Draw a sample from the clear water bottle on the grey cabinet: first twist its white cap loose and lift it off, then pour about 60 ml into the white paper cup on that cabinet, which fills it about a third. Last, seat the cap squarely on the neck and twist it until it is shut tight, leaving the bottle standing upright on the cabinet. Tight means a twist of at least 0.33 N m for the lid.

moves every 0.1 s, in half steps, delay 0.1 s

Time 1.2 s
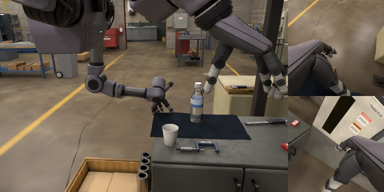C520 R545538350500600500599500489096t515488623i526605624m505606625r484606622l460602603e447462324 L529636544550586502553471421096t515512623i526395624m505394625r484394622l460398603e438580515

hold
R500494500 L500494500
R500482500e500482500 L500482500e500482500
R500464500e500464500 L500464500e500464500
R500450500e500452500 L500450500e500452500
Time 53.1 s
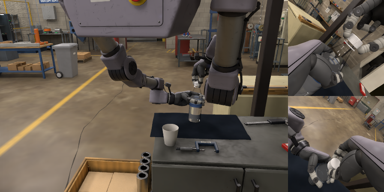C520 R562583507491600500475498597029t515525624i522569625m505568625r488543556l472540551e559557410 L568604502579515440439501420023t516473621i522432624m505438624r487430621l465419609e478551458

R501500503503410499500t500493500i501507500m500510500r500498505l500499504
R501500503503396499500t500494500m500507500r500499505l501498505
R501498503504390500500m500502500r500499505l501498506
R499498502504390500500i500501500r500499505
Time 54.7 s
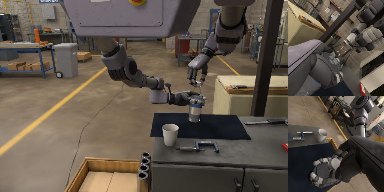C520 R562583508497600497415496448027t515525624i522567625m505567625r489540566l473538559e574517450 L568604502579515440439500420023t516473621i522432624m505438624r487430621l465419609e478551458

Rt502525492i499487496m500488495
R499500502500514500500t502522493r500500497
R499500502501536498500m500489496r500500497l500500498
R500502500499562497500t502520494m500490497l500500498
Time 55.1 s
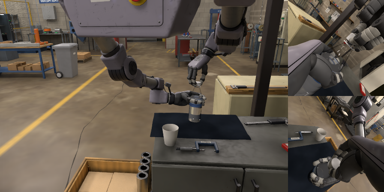C520 R562583508497600498409496458024t515527624i522566625m505566625r489540562l473538556e573523447 L568604502579515440439500420022t516472621i522431624m505438624r487430621l465420609e478551458

R501502498499586497500t502518495i499489497r500500497l500500498 Lt502469489l501504501
R503500499498598499500t502516496i499491498m500492498l500501498
R501502498498604499500t501510498i500494499m500494498r500501497l500501498
R500502500496602498500t501506499i500496499m500497499r500501497l500501498
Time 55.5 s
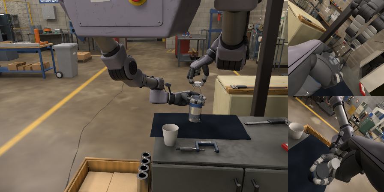C520 R562583508497600498403498523024t515527624i522567625m505566625r489540559l473539553e571542431 L568604502578515440439500421023t516472621i522431624m505438624r487430621l465419609e478551458

R500502500497602496500t501505499i500496499l500501498 Li498521495l501503500
R500502500499604497500t501504499i500497499m500497499r500502499
R500502500499604497500r500501501
R500502500498592499500t501507499i500496499r500501501
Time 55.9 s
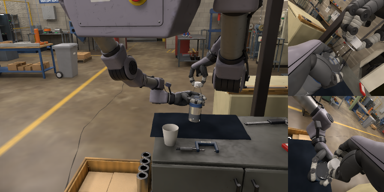C520 R562583508497600497443501582026t515525624i522566625m505566625r488542557l472540552e564553416 L568604502578515440439500421023t516472621i522431624m505438624r487431621l465419609e478551458

R500500500498574499500t501510498i500495499m500495499 Lr500505499l501504501
R500500500500546500500t500505499i500498499m500498499r500500499
R500500500501520498500t500499500i500501500m500501500
R500502500 Li498522494l501503500
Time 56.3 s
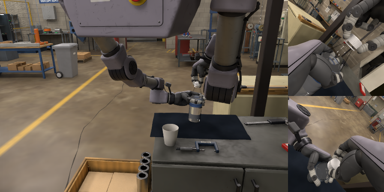C520 R562583508497600498476501597026t515525624i522567625m505567625r488542557l472540552e557557411 L568604502578515440439500421023t516473621i522431624m505438624r487431621l465419609e478551458

Rt500499500i500501500m500501500
R500502500500486500500t500499500i500501500m500501500
R500500500499464502500t500498500i500502500m500502500
R502500501501436503500t500494500i500505500m500506500r500500501l500500501 Li498521494l501504501
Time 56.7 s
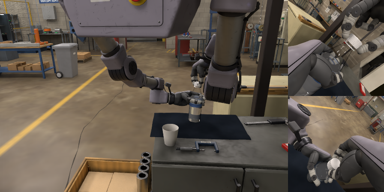C520 R562583508497600498466501594030t515523624i522569625m505568625r488542556l472540552e559556412 L568604502579515440439500421022t516473621i522431624m505438624r487431621l465419609e478551458

R500500500501414503500t500493500i501507500m500508500r500499505l500499504
R500500500503402504500t500495500r500498506l501498505
R499500502503396504500r500498506l500498505 Li498520495l501503500
R500500500503394504500r500499505l500499504
